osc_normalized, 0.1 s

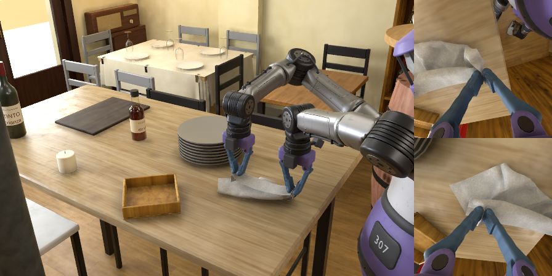R 463 -308 73, 0 0 -100, -66 75 0, 2. L 344 -167 80, 0 0 -100, -66 75 0, 2. Camera 738 739 711, -16 -88 -44, -98 19 -3

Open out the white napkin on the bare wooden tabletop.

[0.000, 0.000, 0.000, 0.000, 0.000, 0.000, 0.95, 0.000, 0.000, 0.000, 0.000, 0.000, 0.000, 0.97]
